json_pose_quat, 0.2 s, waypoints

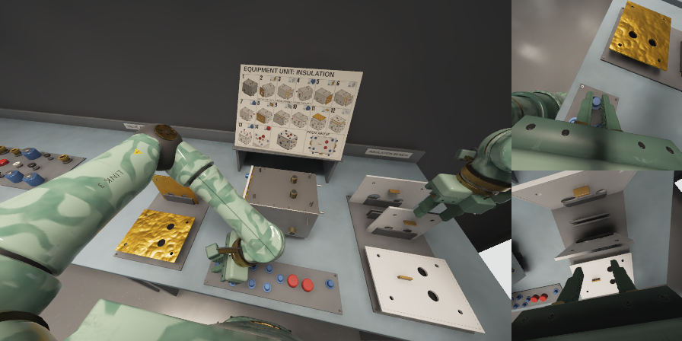R 433 -394 182, 0 -1 -100, 0 -100 1, 50. L 253 147 48, -11 62 -78, 99 16 -1, 15. Base. Camera 128 13 573, 69 12 -71, 18 -98 0
{"right": {"position": [0.433, -0.394, 0.182], "rotation": [0.005, 1.000, 0.000, 0.002], "gripper": 0.050}, "left": {"position": [0.253, 0.147, 0.048], "rotation": [0.256, -0.611, -0.718, -0.211], "gripper": 0.015}, "base": [0.000, 0.000, 0.000]}

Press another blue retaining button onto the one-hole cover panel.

{"right": {"position": [0.433, -0.393, 0.183]}, "left": {"position": [0.262, 0.165, 0.067], "rotation": [0.167, -0.645, -0.738, -0.108], "gripper": 0.000}}
